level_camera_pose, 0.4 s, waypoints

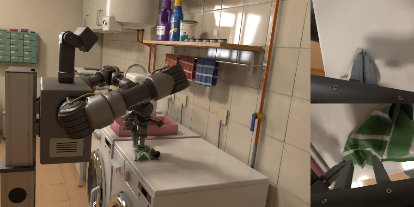R -24 458 1437, 4 90 43, 2 43 -90, 37. L -63 506 1542, 14 96 -22, 93 -5 37, 2. Base. Camera 1375, 2 18 98, 100 -8 0
R494614609504590543502543410037 L484627635514596478593495537002 B500500500

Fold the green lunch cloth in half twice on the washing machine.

R494614607504592538476538411037 L484627636514596478593495537005
